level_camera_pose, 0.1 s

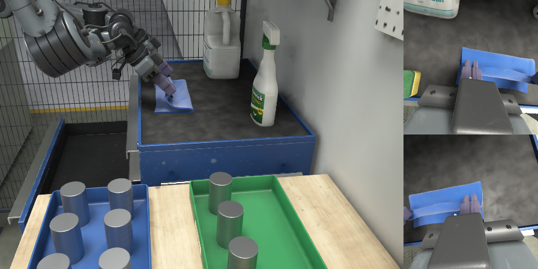R -84 404 1006, 65 76 8, 12 0 -99, 5. L -106 406 1182, 65 76 8, 12 0 -99, 5. Camera 1430, 1 48 88, 100 -2 0
R479601502565576508512500401005 L474602546565576508512500401005

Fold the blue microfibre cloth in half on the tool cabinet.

R478602501572569509512500401007 L473603546572569509512500401007
